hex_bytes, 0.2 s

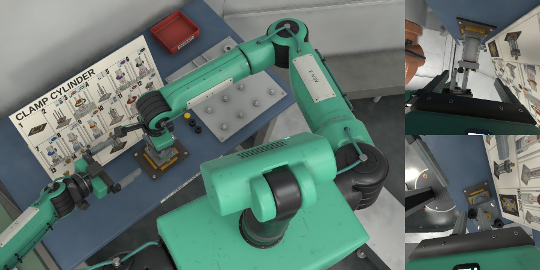R -74 1288 569, -1 100 0, -48 0 88, 27. L -167 1298 536, 72 21 66, -67 0 74, 110. Base. Camera 1436, 4 91 42, 100 -4 0

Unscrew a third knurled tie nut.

8037FC7FE800800800DFD800800800800800800006800800800
